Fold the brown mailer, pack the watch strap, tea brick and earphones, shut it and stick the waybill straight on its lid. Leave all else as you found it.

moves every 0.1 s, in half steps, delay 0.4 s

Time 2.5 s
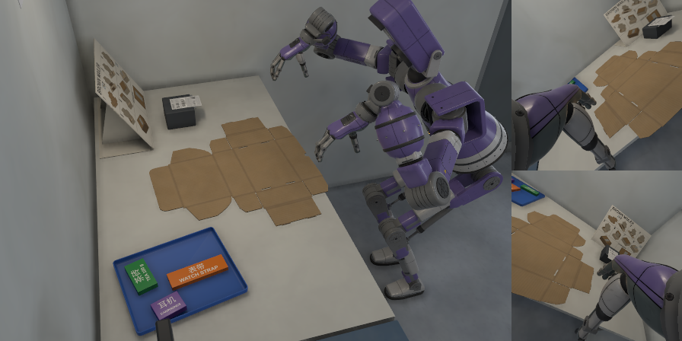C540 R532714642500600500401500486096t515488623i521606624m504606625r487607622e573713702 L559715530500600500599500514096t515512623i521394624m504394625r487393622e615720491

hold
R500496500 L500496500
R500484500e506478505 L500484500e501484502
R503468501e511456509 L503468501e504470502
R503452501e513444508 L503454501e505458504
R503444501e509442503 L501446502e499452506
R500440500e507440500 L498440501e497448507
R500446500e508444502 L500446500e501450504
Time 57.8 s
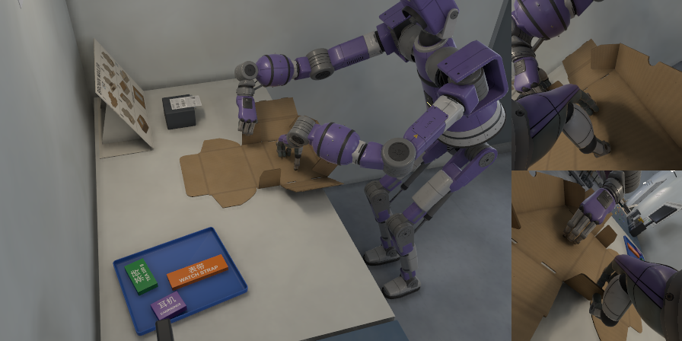C540 R491754607479598496519500402000t517536606i520551608m506544568r490541559e560712658 L531761578499600500531500405063t515492624i521414626m504414625r488414622e601714520

R534480503497500514500
R539480507496500515500t501508496i501493495r500501499
R542480508496500515500t501509495i501492494 Li500500499
R547484509497500517500 Lm499504501
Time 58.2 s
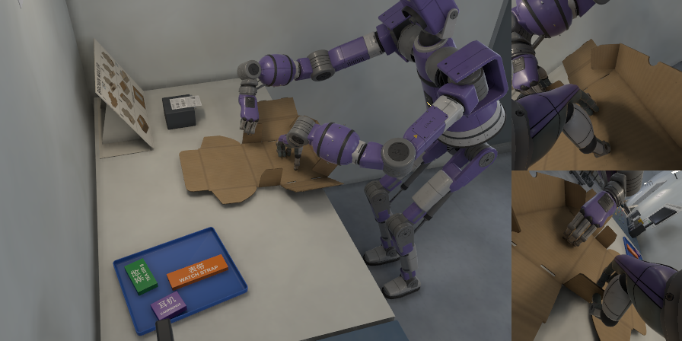C540 R493752606475597495519500402000t518535606i520550608m506545566r490542557e561714660 L531761578499600500531500405063t515492624i521414626m504414625r488414622e601714520

R551490511495500518500t501510495i501490493 Li499499499
R554498511495500518500 Li499499500
R553506510495500518500 Lm498503501
R551516506497500517500
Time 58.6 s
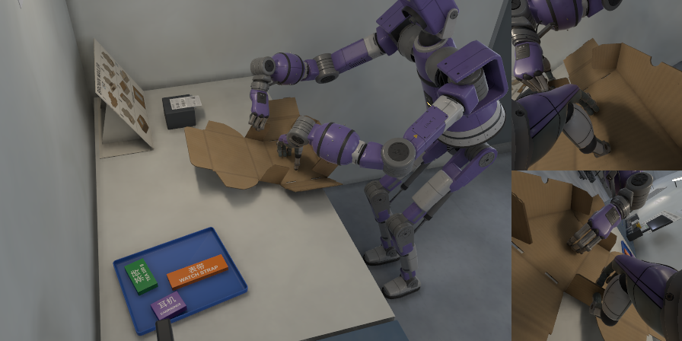C540 R501748607463593493519500402000t517537606i521550608m506545563r490543556e569724672 L531761578500600500531500405063t515492624i522415625m506414625r488414622e601714520

R546524507497500517500 Lm498503501
R540530509497498514500 Lm497503501
R536534509497498514500
R522530507497500517500 Li501501501m497503502
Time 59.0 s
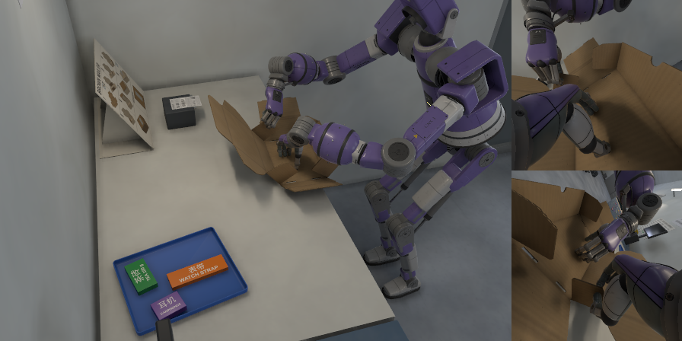C540 R510748609452587491519500402000t517537606i520550608m506545563r490543556e576729679 L531761578499600500531500405063t515492624i521414625m505414625r488414622e601714520

R507522503497500517500 Lm498502502
R498516501498500511500
hold
hold
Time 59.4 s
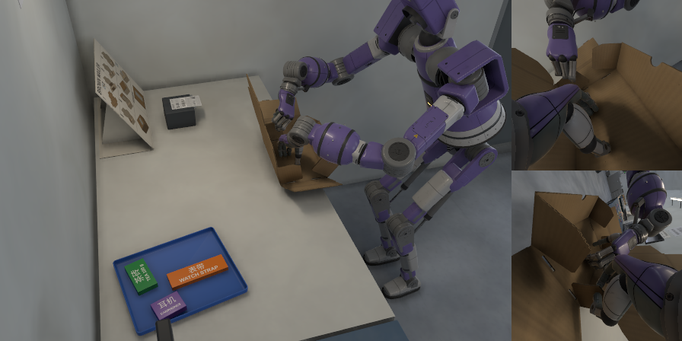C540 R518752611441580488519499402000t517537606i520550608m506545563r490543556e588736688 L531761578499600499531500405063t515492624i520413625m504415625r488414622e601714520

Lm499501501
R496514501503500501500 L499512491t500497500m500504500r500503500
R497518502500502507500 L499476491t500496500i500503500m501503500r500504500
R499524503498506511500e530520501 L500434490496498498500
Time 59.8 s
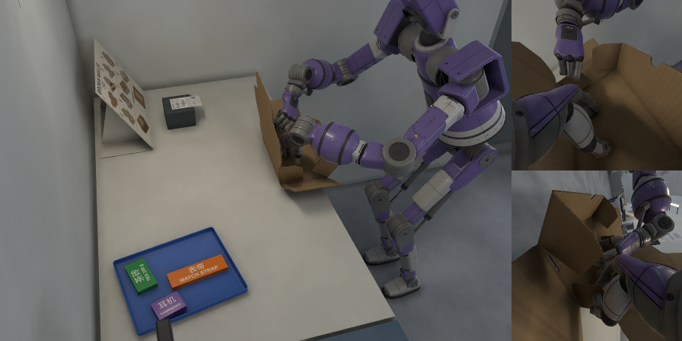C540 R518752611436576487519499402000t517536606i520550608m506545563r490543556e590737689 L531761578499600499531500405063t515492624i521414626m503415625r488414622e601714520

R501522504498504508500 L506406498505488504500i500503500
R501516502501502504500t503510496 L519408506514478510500t500497500i500500499m500501500
L537432515518472512500t501489499i500504499m500503499
R496510501 L552450522519472513500t500499500i500501500m500501500e555504450
L559460529519472513500t500503500m500499500
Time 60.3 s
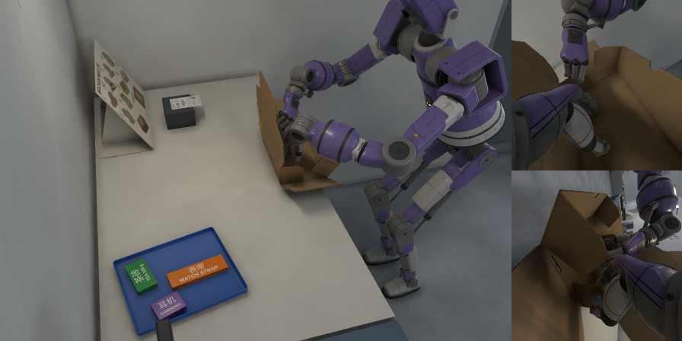C540 R518753611433573487518499402000t517536606i520550608m506545563r490543556e593738689 L531756577500600498532498405057t515489624i521416626m504418625r488417622e600712519

L562466533522472514500
L566474532522472514500t500503500
L572484530522472514500
L574496529521472512500
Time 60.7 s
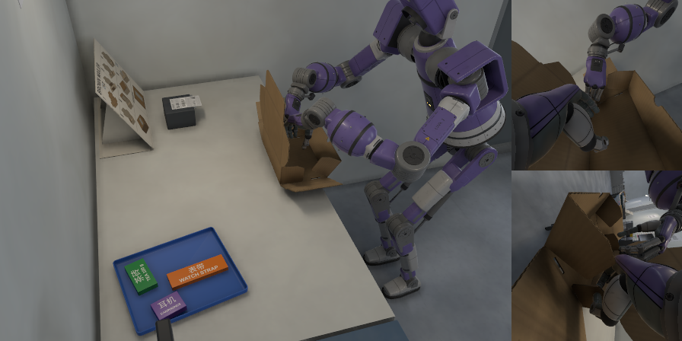C540 R519754611431571488517499401000t517536606i520550608m506545563r490543556e594739689 L538740580491599508547511413048t516482624i521419625m504420625r488417622e608710510

L573510527521472512500
L560532524518476512500
L540556519514482510500
L514584512509488506500
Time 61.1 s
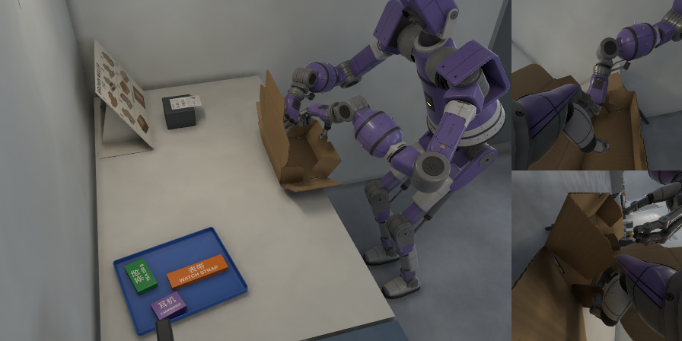C540 R519754611431571488517499401000t517536606i520550608m506545563r490543556e594739689 L553734587477595520563531429055t515488624i521418626m504418625r488417622e624717502

L492590506
L472550498
L460498491
L452470490
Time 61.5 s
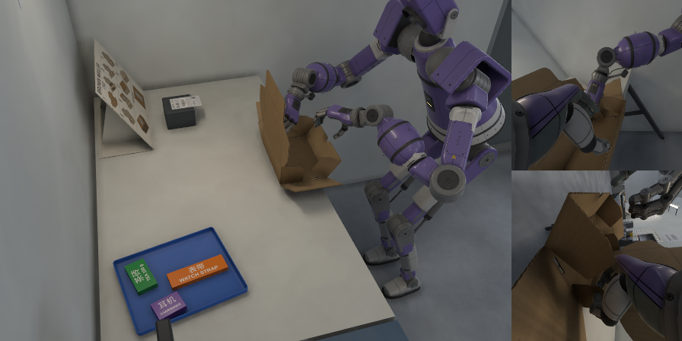C540 R519754611431571488517499401000t517536606i520550608m506545563r490543556e594739689 L564741592466590527570544444055t515488624i521418626m504418625r488417622e638729505

L448472492
L454480493
R494510502 L461488493
R479510498 L464494491
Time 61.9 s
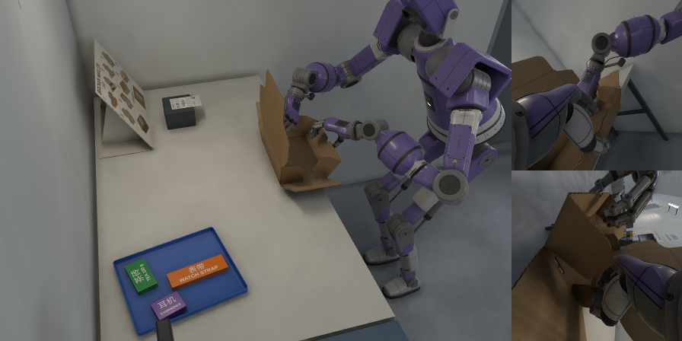C540 R518754611431571488517499401000t517536606i520550608m506545563r490543556e594739689 L559749592465590527571545445055t515488624i521418626m504418625r488417622e638730506

R462510495 L460498489t499497500e474482498
R450510491 L455500488
R450510491 L453502489
R453510491 L455502492
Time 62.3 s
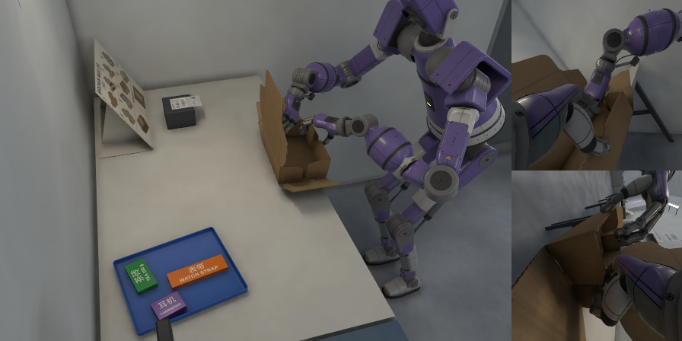C540 R518754611431571488517500401000t517536606i520550608m506545563r490543556e594739689 L550745590465590527571544445057t516490624i521418626m504418625r488417622e630727507

R457512494 L457500494
R469512494 L471500496t499498501
hold
hold
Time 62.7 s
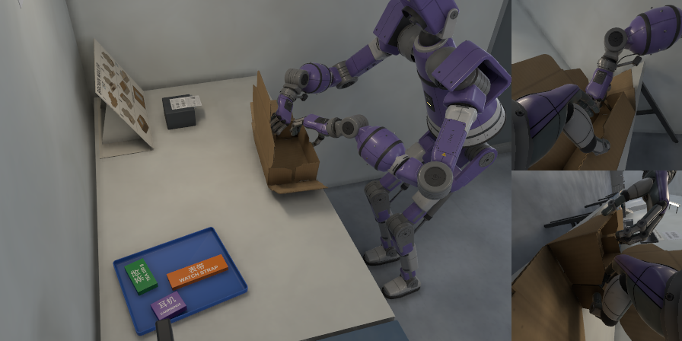C540 R509754609431571488517500401000t517536606i520550608m506545563r490543556e588737684 L541745588465590527571544445055t515488624i521418626m504418625r488417622e624724507

Lt499498500
L496500498
R498512501502506499500 L492500491
R500512500500512500500 L487502485t500498499
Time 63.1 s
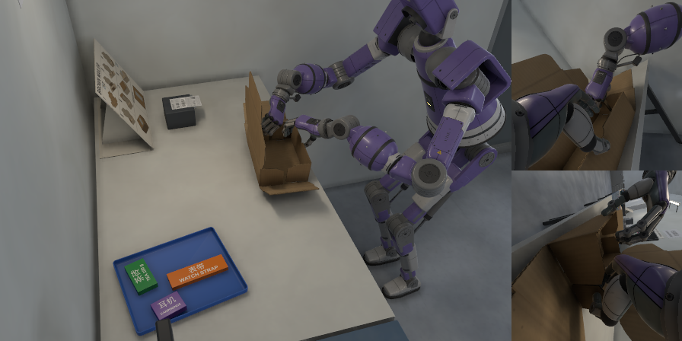C540 R505754608431571488517499401000t517536606i520550608m506545563r490543556e586737683 L536744587465590527571544445055t515488625i521418626m504418625r488417622e622723508

R502512499498512511500 L489502488
R502514499497508524500
R501514502497504531500 Lt499499500
R501514502498502533500 Lt499500500
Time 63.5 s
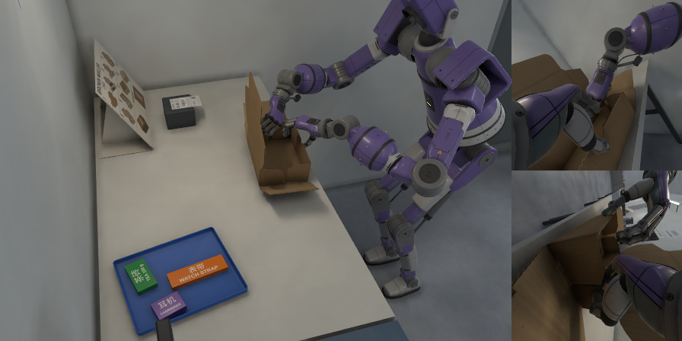C540 R505754608431571490514500401000t517536606i520550608m506545563r490543556e586737682 L535744586465590527571544445055t515488625i521418626m504418625r488417622e621722508

R503514501499502530500
R503516501499502527500
R503516501499500527500t504511495
R503516501500500524500
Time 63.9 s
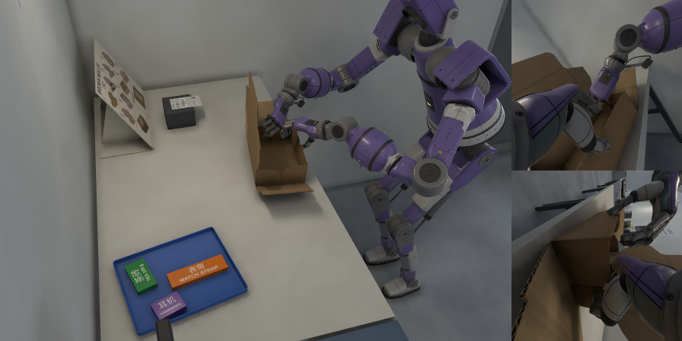C540 R505754608419558492509499400000t517536606i520550608m506545563r490543556e593742683 L534744585465590527571544445054t515487624i521418626m504418625r488417622e621722507

R501518502500500517500 L507500503
Rt501511494 L516500506
L523498506t500501500
L522498504
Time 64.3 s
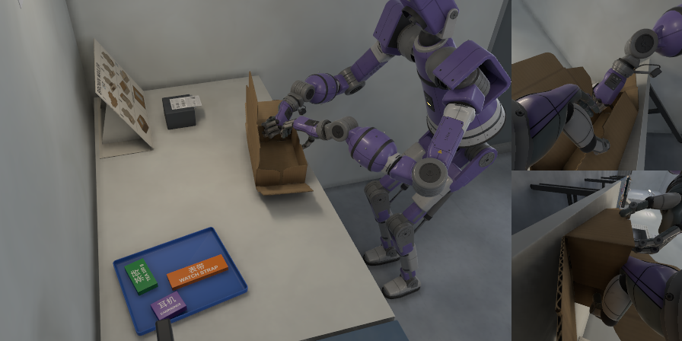C540 R504753608409541491509499400000t518536607i520550608m506545563r490543556e598744684 L534744585465590527571544445055t515488624i521418626m504418625r488417622e621722507

L514498503
hold
hold
hold
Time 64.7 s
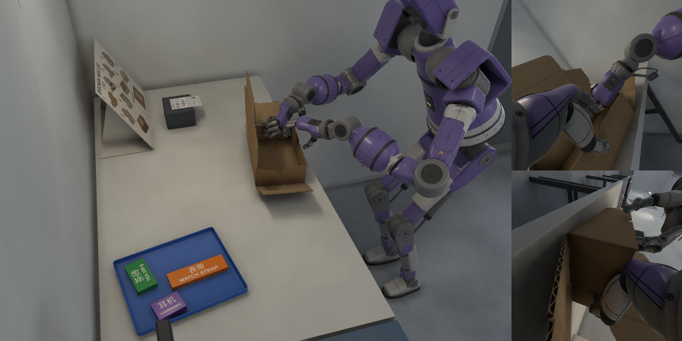C540 R504753608409540491509499400000t518536607i520550608m506545563r490543556e598744684 L537744586465590527571544445055t514488624i521418626m504418625r488417622e623723507

hold
L498500501
hold
L499500503
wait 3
L536510478494508509500t501496500i500504500m500504500r500504500
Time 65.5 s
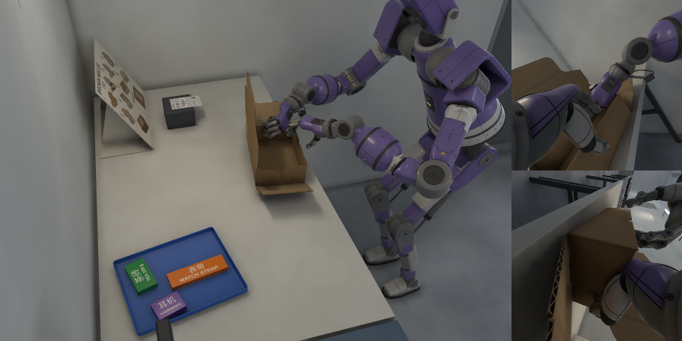C540 R504753608409540492509499400000t518536607i520550608m506545563r490543556e599744684 L539744586465590527571544445055t514488624i521418626m504418625r488417622e624723507

L572520453488516521500t501489499i500506499m500503499
L583522427484520526500t500498500i500502500m500502500r500502500
L568518419484520526500t500493500i500505500m500503500r500501500
L542514420486518522500t500503500i500500501m500501500r500501500
L525510424488516521500m500501500
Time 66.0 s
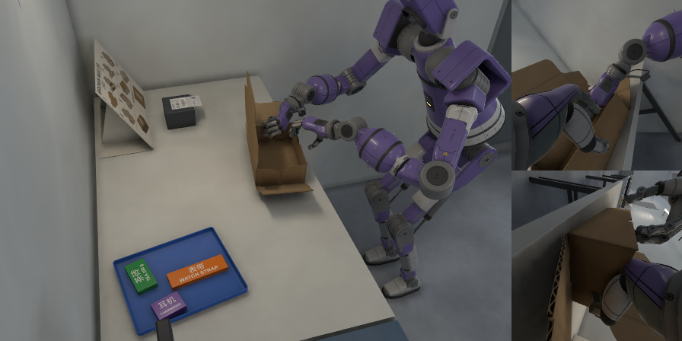C540 R504753608409540492509499400000t518536607i520550608m506545563r490543556e599744684 L546746582460588525565547440049t515485624i521421625m504421625r488420622e632721502

L515506434490514517500t500503500i500498500
L510504462494510512500e489412474
L503502476496506508500e473418482
Re518510497 L502502474496502505500e473424489
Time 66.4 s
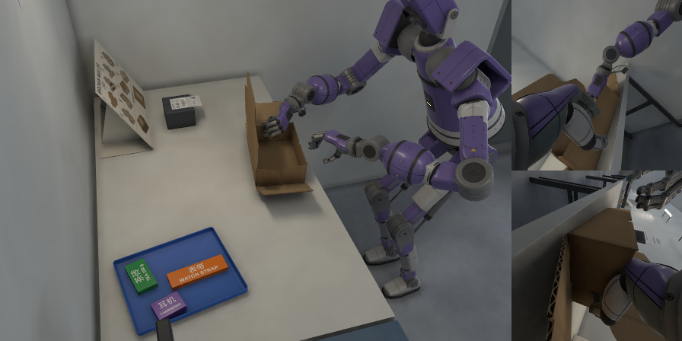C540 R504753608409540492509499400000t518536607i520550608m506545563r490543556e598744684 L555748568450584523550549429044t515482624i521423626m504422625r488421622e645711492

L501502470495498503500e485442493
L502504472495500503500e495464496
L504504481497504502500e499478498
L505504482497504502500
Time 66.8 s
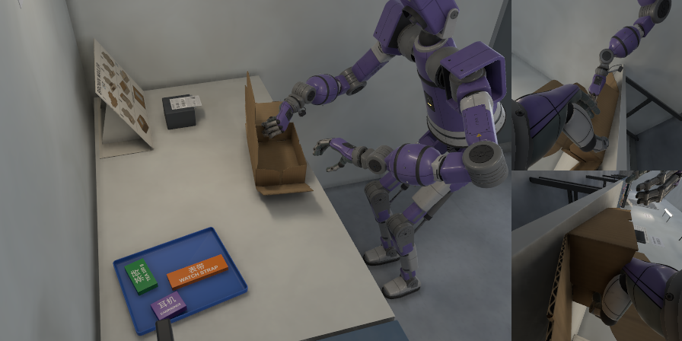C540 R504753608409540492509499400000t518536607i520550608m506545563r490543556e599744684 L557748560444580523540550424047t515484624i521422626m504422625r488422622e645693487

L503502483497504502500
L503502483498504504500
L503502483498504504500
L502502482498502504500
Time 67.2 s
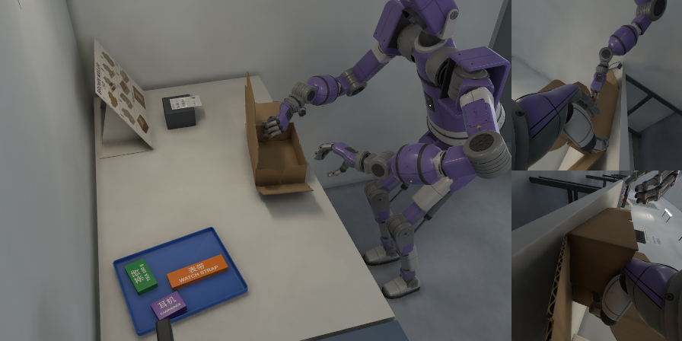C540 R504753608409540492509499400000t518536607i520550608m506545563r490543556e599745683 L558749554442579521538550422047t515484624i521422626m504422625r488422622e643684486

L506504459494506509500e518492497
L514510425488512518500e534494496
L521514397484518523500e548504496
L523516389484520526500e547512497
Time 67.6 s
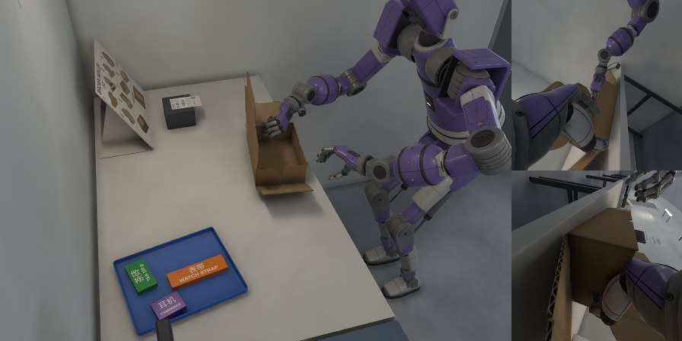C540 R504753608409540492509499400000t518536607i520550608m506545563r490543556e599745683 L558749551440577522535549420047t515484624i521422626m504422625r488422622e643681485

L513520386486516522500e529518499
L494518390489512515500e506520501
L463516411493506507500e471526503
L427518441e432530508
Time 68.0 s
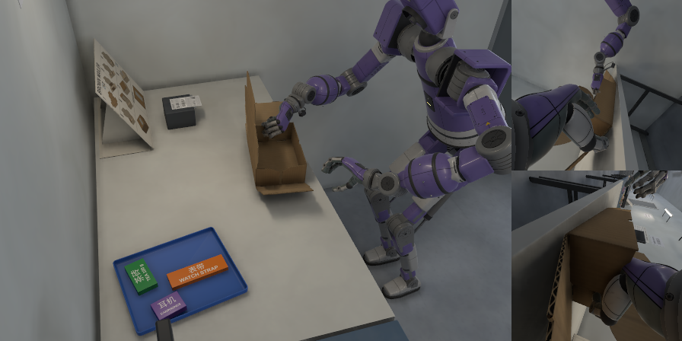C540 R504753608409540492509499400000t518536607i520550608m506545563r490543556e599745683 L562751532431569522519546413047t515484624i521422626m504422625r488422622e652681484

L398516469
L387516481
L406504495506498501500
L449490511518498505500
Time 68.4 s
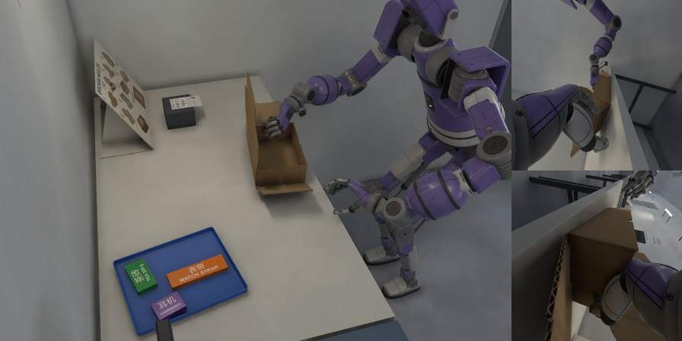C540 R504753608409540492509500400000t518536607i520550608m506545563r490543556e599745683 L558753515427565522510542410047t515484624i521422626m504422625r488422622e651685485

L484480523526496506500
L495478528529496507500
L494478531530498508500
L496480529532498507500
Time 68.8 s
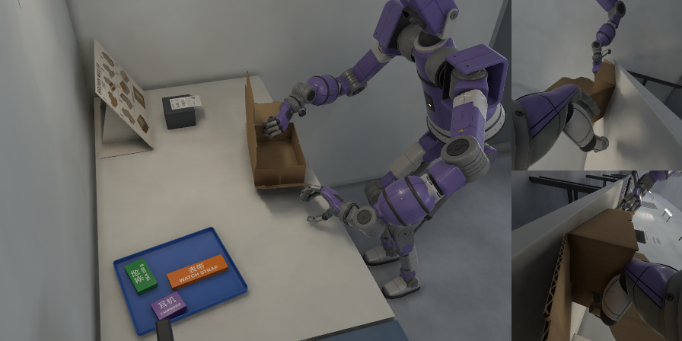C540 R504753608409540492509499400000t518536607i520550608m506545563r490543556e599745683 L538755513427563526510548413047t515484624i521422626m504422625r488422622e631692490

L494478531525498505500
L493472536517498503500
L492466542508500502500e504486495
L495466542506500501500e505482494
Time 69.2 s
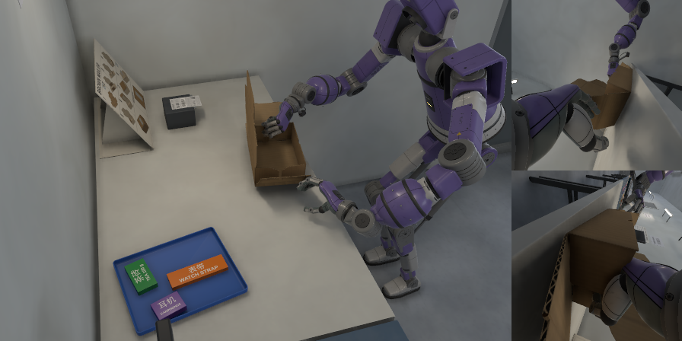C540 R504753608409540492509499400000t518536607i520550608m506545563r490543556e599745684 L538750519424553537509565425047t515484624i521422626m504422625r488422622e631696490

L495468545503502501500
L494476548501502497500
L493478549498504497500m500499501
L494478551498504497500
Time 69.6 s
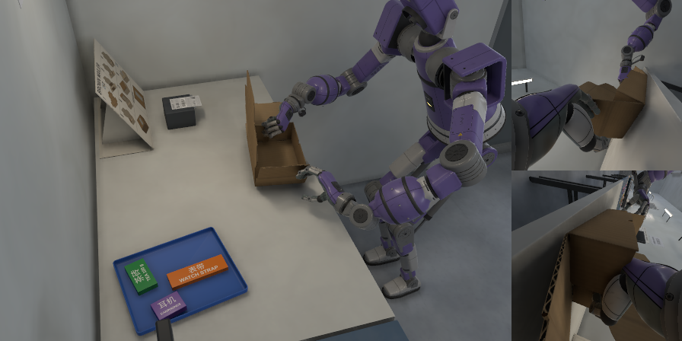C540 R504753608409540492509499400000t518536607i520550608m506545563r490543556e599745684 L537743527423548541508572431047t515484624i521422626m504422625r488422622e632694490

L492480552494506495500
L490484556486510488500m500501499
L488490550481512484500m500501499
L490496538480510485500
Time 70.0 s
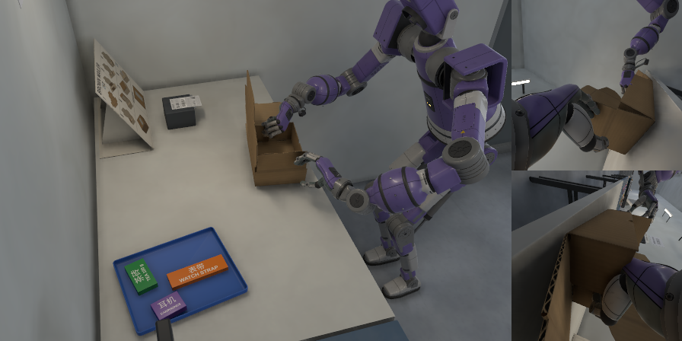C540 R504753608409540492509499400000t518536607i520550608m506545563r490543556e599745684 L536738537424550542508571430047t515484624i521423626m504421626r488422622e632692489

L492502530481508487500i500497500
L494504526482508488500
L494506526481508487500i501494500
L494510523481506487500i501493500e466460514
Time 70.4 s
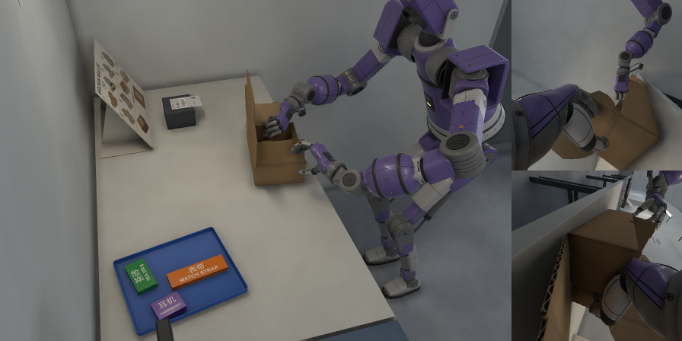C540 R504753608409539492509499400000t518536607i520550608m506545563r490543556e599745684 L534736546432561541509562422045t515484624i521425625m504422625r488422622e628686490

L494512523481506487500i501493500
L496514522481506487500i501493501
L498516521480506485500
L499518516481506484500e466470521
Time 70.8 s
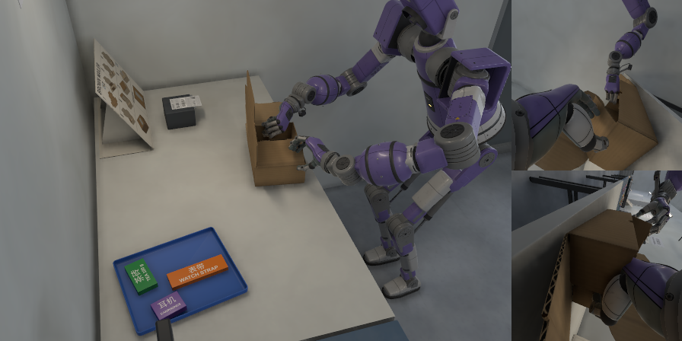C540 R504753608409540492509499400000t518536607i520550608m506545563r490543556e599745684 L534737551440572535510551414045t515484624i521425625m504422625r488422622e623679492

L497518509480506482500e467472523
L496520508480506482500i501499500e469476522
L496518508480504482500i501501500e465474527
L496514508480504482500i501502500e464464532
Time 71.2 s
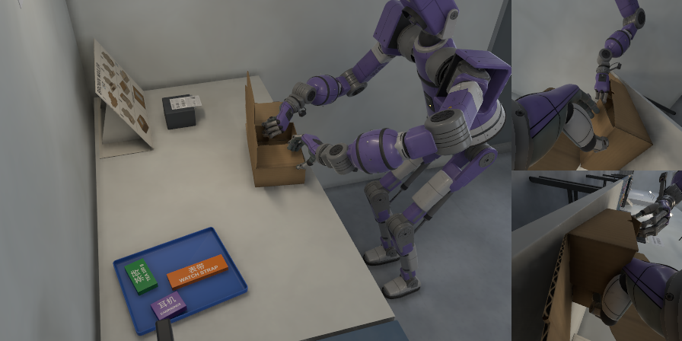C540 R504753608409540492508499400000t518536607i520550608m506545563r490543556e599745683 L534740554448581527511538408048t515484624i521419625m504422625r488422622e616672496

L495506506480502482500i500503500e467462533
L495504506477502482500i500503500e465464537
L495506503477502482500t500498500i500501500e467468537
L495506503479502480500t500492499i500504500m500502500
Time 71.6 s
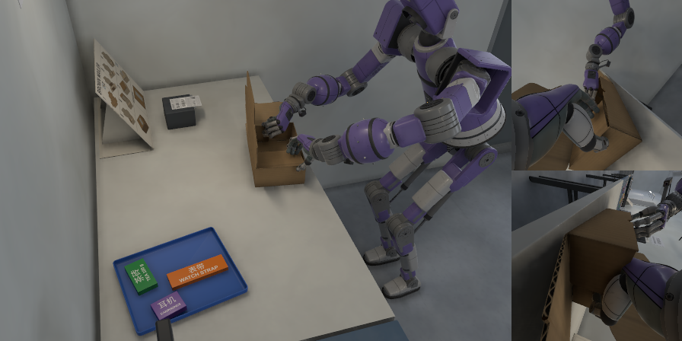C540 R504753608409540492508499400000t518536607i520550608m506545563r490543556e599745683 L533744555458589519511525404049t515484624i521418625m504422625r488422622e612668499

L494512502483502475500t501485498i500508499m500504499e463488541
L491522504490502468500t501485498i500509499r500504500e459518536
L491536504498502465500t501489499i500507500m500503500r500505500e458544531
L492542506500502466500t501493499i500503500r500505500e460554530
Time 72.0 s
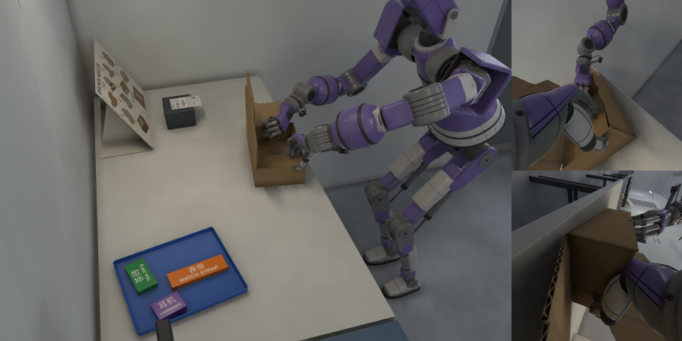C540 R504753608409540492508499400000t518536607i520550608m506545563r490543556e599745683 L533745556470595506512510401048t515484624i521419625m504422625r488422622e605661506

L496542505497500475500t500496500i500499500m500500501r500503500e471552525
L499540503493500486500t500498500i500496500m500499501
L500528500491500494500t501498500i500496500
Lt501499500i500498500m500499500
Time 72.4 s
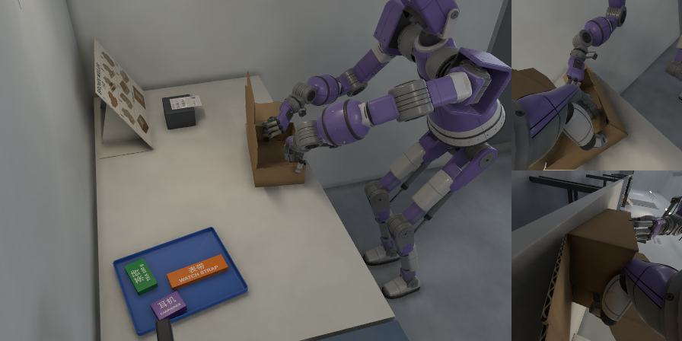C540 R504753608409540492508500400000t518536607i520550608m506545563r490543556e599745683 L533749555491600500512501401038t515479624i521426625m504426624r488426622e597662514

L499506498498500501500
Li500499500
Lt500501500
L497508499497500499500t500494499i500503500m500502500r500501500
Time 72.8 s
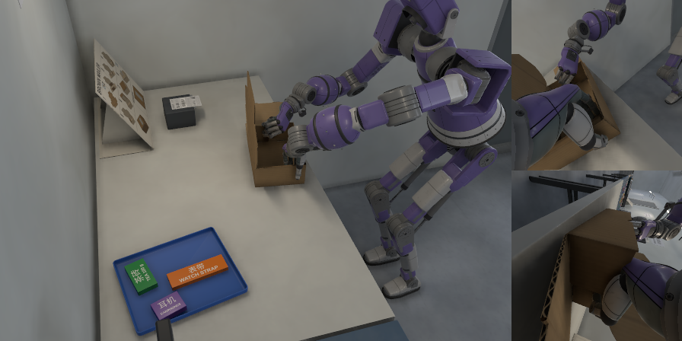C540 R504753608409540492508499400000t518536607i520550608m506545563r490543556e599745683 L533755555501600495512495401041t515480624i521423625m504425625r488428622e593669518

L495518496494502499500e493516505
L494524495492502498500t500493499i500504500m500503500e492522506
L497526495493502497500i500503500m500504500r500502500
L497518499494500499500t500494499i500504499m500504499r500503499
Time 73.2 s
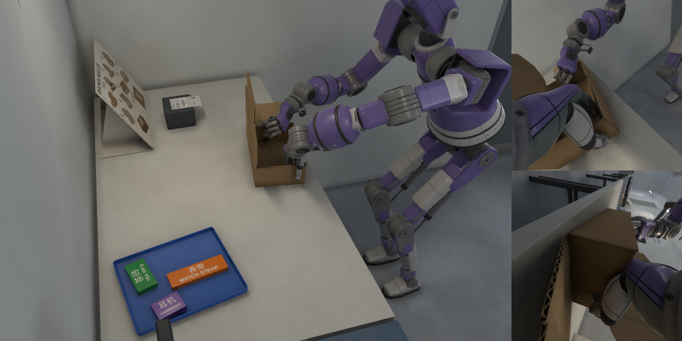C540 R504753608409540492508499400000t518536607i520550608m506545563r490543556e599745683 L533755555500600495511495401042t515481624i521422625m504424625r488427622e593669518

L500512500497500499500t500493499i500504499m500504499
Lt501492499i500504500m500504500
Lt501491499i500504500m500503500
L498502501t501490498i500504500m500504500
